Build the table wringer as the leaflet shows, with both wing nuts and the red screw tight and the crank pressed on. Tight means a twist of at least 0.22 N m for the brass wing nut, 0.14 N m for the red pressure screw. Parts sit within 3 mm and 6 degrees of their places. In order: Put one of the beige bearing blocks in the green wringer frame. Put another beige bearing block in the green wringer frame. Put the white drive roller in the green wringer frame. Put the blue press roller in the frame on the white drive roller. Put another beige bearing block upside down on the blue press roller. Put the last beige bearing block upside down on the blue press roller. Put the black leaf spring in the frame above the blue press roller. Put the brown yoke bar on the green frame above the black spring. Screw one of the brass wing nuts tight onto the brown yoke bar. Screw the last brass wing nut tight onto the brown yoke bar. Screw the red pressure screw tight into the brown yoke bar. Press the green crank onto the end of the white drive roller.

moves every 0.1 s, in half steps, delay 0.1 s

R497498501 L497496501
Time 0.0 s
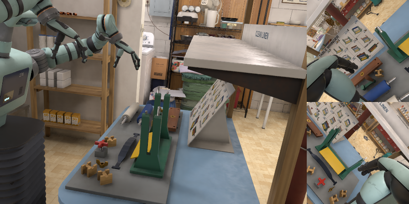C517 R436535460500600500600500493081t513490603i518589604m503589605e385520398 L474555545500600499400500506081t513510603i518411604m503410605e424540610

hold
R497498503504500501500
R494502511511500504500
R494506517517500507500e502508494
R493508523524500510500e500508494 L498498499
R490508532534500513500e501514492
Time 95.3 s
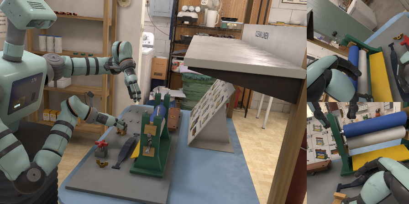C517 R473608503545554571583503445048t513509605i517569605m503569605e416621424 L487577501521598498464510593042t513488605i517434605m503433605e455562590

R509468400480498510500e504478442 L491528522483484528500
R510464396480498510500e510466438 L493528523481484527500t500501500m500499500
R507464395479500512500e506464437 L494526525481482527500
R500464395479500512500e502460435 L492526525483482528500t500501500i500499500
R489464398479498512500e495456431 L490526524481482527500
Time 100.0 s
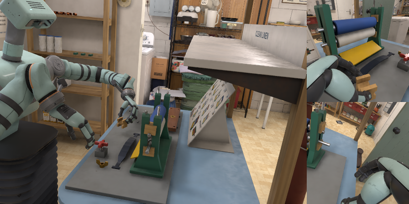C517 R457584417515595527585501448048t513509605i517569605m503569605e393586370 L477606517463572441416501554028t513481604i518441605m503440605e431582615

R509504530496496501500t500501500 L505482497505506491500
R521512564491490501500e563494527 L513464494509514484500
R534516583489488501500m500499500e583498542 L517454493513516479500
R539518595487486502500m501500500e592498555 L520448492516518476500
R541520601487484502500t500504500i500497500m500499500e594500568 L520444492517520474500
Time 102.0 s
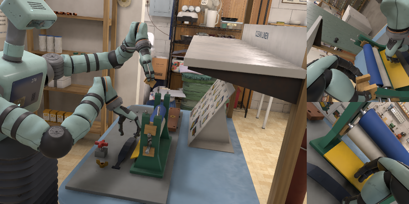C517 R485606482505600498598495480043t512512605i517567605m503567605e438587420 L500556510527596500480506598028t513481604i518441605m503440605e456554588

L517474493510520470500
L517486493508520469500
L517498493504520470500
L517508493501522471500
L517516493501522471500
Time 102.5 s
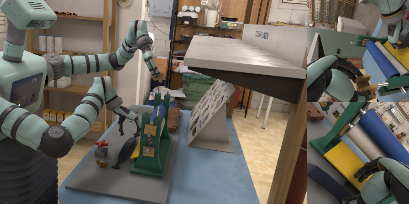C517 R485606482505600499598495480043t512512605i517567605m503567605e438588420 L507553508554584498501502600028t513481604i518441605m503440605e458555584

L518518495501520471500
L514516494500516475500
L510512495500512481500
L503504499499508489500
hold
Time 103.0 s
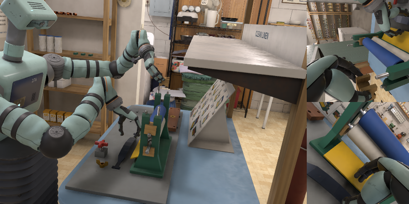C517 R486606482505600499598495480043t512512605i517567605m503567605e438588420 L512557507570571488517500599028t513481604i518441605m503440605e457566585

hold
Lt502482495i499512497m501508498
hold
hold
L497496497
hold
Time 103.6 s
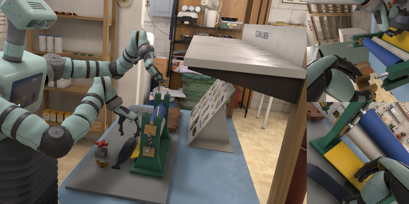C517 R486606482505600499598495480043t512512605i517567605m503567605e438588420 L512557507570570487518500598028t513481604i518441605m504441605e457567585

hold
hold
L494516498498502499500
L494536500497504497500
L496536501499504497500
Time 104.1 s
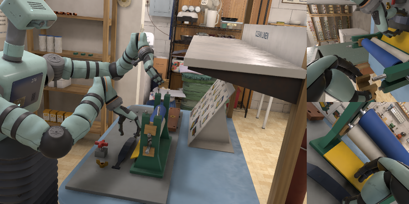C517 R485606482505600499598495480043t512512605i517567605m503567605e438587420 L512560507570570486518501598028t513481604i518441605m504441605e457568585

L496530501e496532499
L496524499
L497520497
L498524499
L498528499
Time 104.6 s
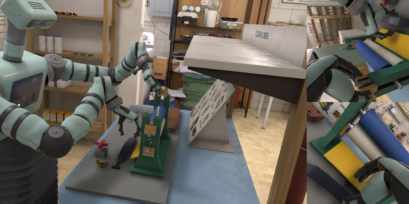C517 R486606482505600499598495480043t512512605i517567605m503567605e438587420 L512568507571569485520501598028t513482604i518441605m504441605e455576587

L498534499
L497540501
L497536501
L496524499t501486497i499509498m500505498
L498510499t500495499i500503499m500502499
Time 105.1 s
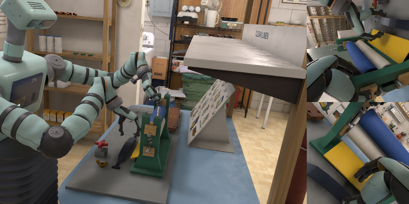C517 R486606482505600499598495480043t512512605i517567605m503567605e438588420 L512578507571569485520501598028t513481604i518441605m504441605e453583589

L498502499t500501500i500499500m500499500
Lt500501500m500499500
Lt500502500i500498500m500498500
Lt500502500i500497500m500498500
Lt500505500i500495500m500495500
Lt500503500i500494500m500496500
Li501493501
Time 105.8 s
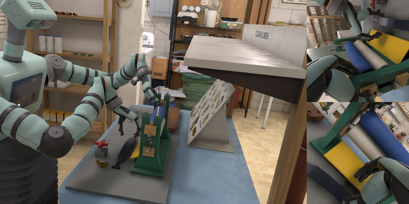C517 R486606482505600499598495480043t512512605i517567605m503567605e438588420 L512580507571569485520501598035t513485604i517439605m504437605e453584589

Li501492501
hold
Li500492501
Li500491500
hold
Li501491500
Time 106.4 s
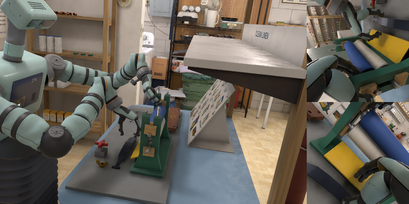C517 R485606482505600499598495480043t512512605i517567605m503567605e438588420 L512580508571569485520501598039t513487604i518437605m503434605e453584589

Li501490500
hold
Li500490501
Li500489501
R497500497 L493494496
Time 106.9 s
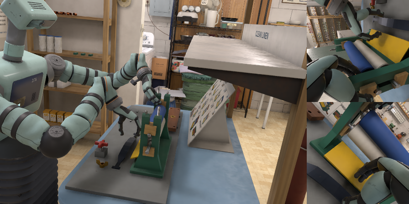C517 R486606482505600499598495480043t512512605i517567605m503567605e438588420 L512580508571569485520501598039t513487604i518436605m503434605e453584589

R497520497501502498500 L482480496i501489500
R496538494 L471462499
R493536496 L468452502i500500499
R494526498 L467450504i500507500
R496514499 L469452505i499508500
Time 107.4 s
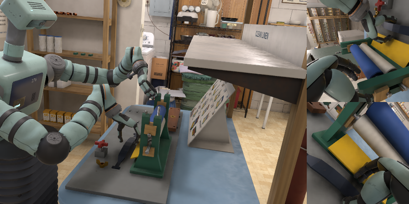C517 R485614481506600499598494479043t512512605i517567605m503567605e436592419 L506572508571569485520501598044t513487604i518428605m503434605e453579591

L472456502
L483472501
Li500501500
hold
hold
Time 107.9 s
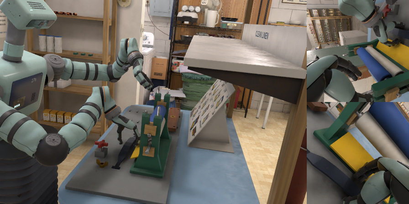C517 R485615481506600499598494479043t512512605i517567605m503566605e435593419 L502565509571569485520501598040t513487604i517434605m503434605e453573593

R497502501
R499506504t500503500i500497500m500498501
R499506502t500505500i500495500m500496501
Ri500495500m500496501
Rt500505500i500495500m500495500
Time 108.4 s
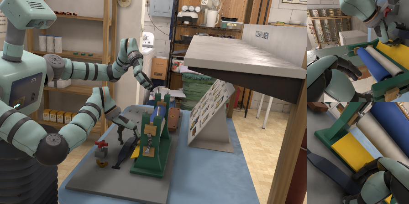C517 R485615482507600498598493479036t513515605i517563605m503563605e435593419 L502565509571569485520501598040t513487604i517434605m503434605e453573593

Rt500505500i500495500m500495500
Rt500505500i500495500m500495500
Rt500505500i500495500m500495500
Rt500501500i500495500m500495500
Ri500495500m501500500
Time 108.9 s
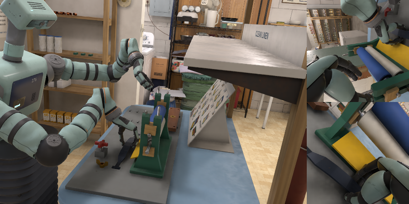C517 R485616482506600499598494479024t513520605i517556606m503556605e435594419 L502565509571569485520501598040t513487604i517434605m503434605e453573593

Rt500504499i500498499m500499499
Rt501509498i500497499m500498499
Rt501513497i500495498m500496499
hold
hold
Ri500494499
hold
R496496499
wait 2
R496478499
R498462499
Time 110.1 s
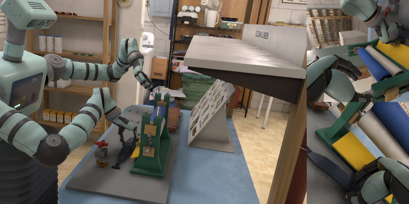C517 R485616482506600499598494479022t513521604i518555606m503556606e435594419 L502565509571569485520501598040t513487604i517434605m503434605e453573593

R498456499
R496456499
R496470499
hold
hold
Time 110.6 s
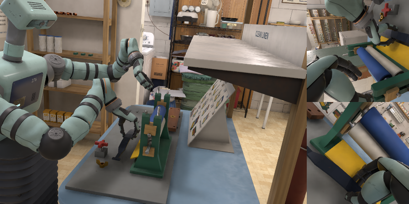C517 R485607482506600499598494479022t513521604i518555606m503556606e437589420 L502565509571569485520501598040t513487604i517434605m503434605e453573593

hold
L493498517500492506500
R498490499 L488500538498484512500
R496462501 L486500550499478516500
R496432501 L486500556498476518500e476486534
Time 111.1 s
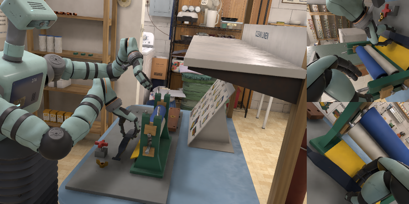C517 R485607482506600499598494479022t513521604i518555606m503556606e438588420 L501566513568572489514502599040t513487604i517434605m503434605e451572596

R496408499 L485502560498476520500e471486537
R498396499e518412502 L484504564500474521500e469480538
R496392499e514398496 L484502564500472521500
R494392498 L484500562500474521500
R497390497e499406502 L487500561500476521500
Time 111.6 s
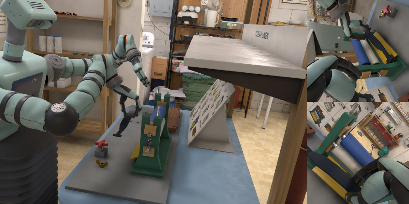C517 R485583482506600499598494480022t513521604i518555606m503556606e442567420 L497568531554584503488504599040t513487604i517434605m503434605e442566608

R497392495e494406504 L488500557500476519500
R499390496 L489500547501480517500
R506392496t501510498i499493498m500495498 L490500537500484513500
R533410488500498500500 L494496519500490506500
R563438480e510508541 L496496505
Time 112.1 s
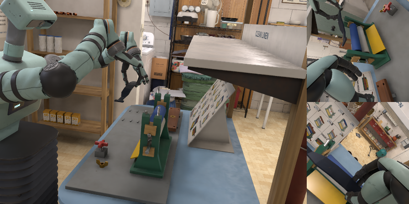C517 R485557482506600499598494479022t513521604i518555606m503556606e440542422 L494569545539591511469501595040t513487604i517434605m503434605e432559616

R585478477501498498500e516538543
R590514476501496498500 L499498497
R572532479
R548536482
R523522488
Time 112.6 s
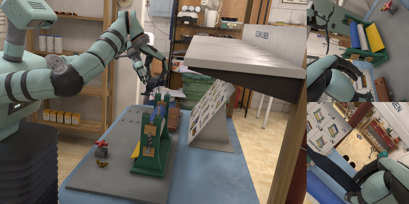C517 R507550476504600499598496482022t513521605i517555606m503555605e443547431 L494569547537592512467501594040t513487604i517434605m503434605e432559616

hold
R496500499
hold
hold
hold
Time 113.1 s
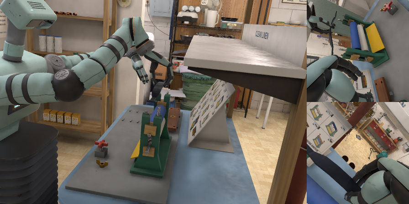C517 R510553475506600499598494482022t513521605i517555606m503555605e443550431 L494569547537592512467501594040t513487604i517434605m503434605e432559616

hold
hold
R494496498
hold
hold
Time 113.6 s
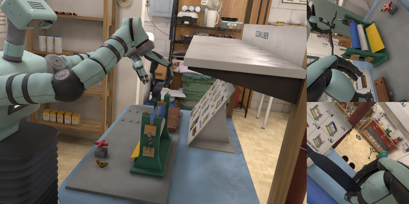C517 R510553475506600499598494482022t513521605i517555606m503555605e443550431 L494569547537592512467501594040t513487604i517434605m503434605e432559616

R495512496499496502500
R493530496501494504500
R495536496501496503500
R495536496
R494528498
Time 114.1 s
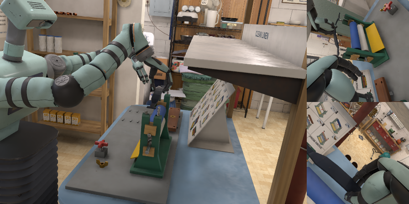C517 R510559475504600499599496485022t513521605i517555606m503555605e444554429 L494569547537592512467501594040t513487604i517434605m503434605e432559616

R494518498
R496512499
R496512499t499510498
R496510499
R496508499
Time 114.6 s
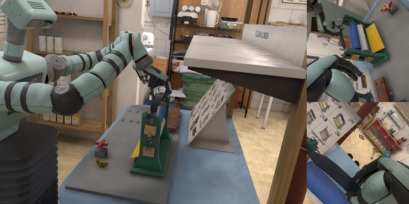C517 R510566475504600499599496485022t513521605i517555606m503555605e444559427 L494569547537592512467501594040t513487604i517434605m503434605e432559616

hold
R494498498
hold
hold
hold
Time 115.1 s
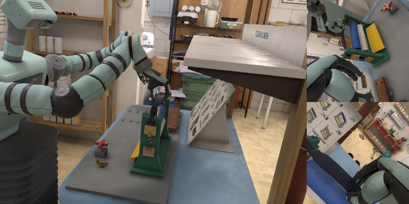C517 R510568475504600499599496485022t512521605i517555606m503555605e444560427 L494569547537592512467501594040t513487604i517434605m503434605e432559616

hold
hold
R494494498
hold
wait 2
R497506497
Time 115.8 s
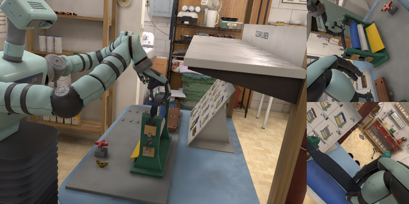C517 R510568475504600499599496485022t512521605i517555606m503555605e444560427 L494569547537592512467501594040t513487604i517434605m503434605e432559616

R497518497
R496518499
R496512499t500508498i500495498m500497499
Rt500503500i500498500m500499500
R494498498t500499500i500501500m500501500
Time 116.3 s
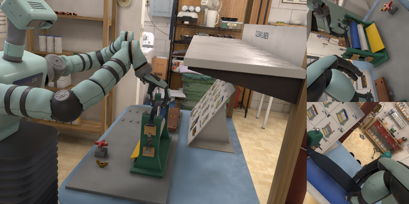C517 R510572475504600499599496485022t513521605i517555605m503555605e443563426 L494569547537592512467501594040t513487604i517434605m503434605e432559616

Rt500499500i500501500m500501500
Rt500498500i500502500m500502500
Rt500497500i500502500m500502500
Rt500495500i500506500m500506500
Rt500493500i500509500m500509500
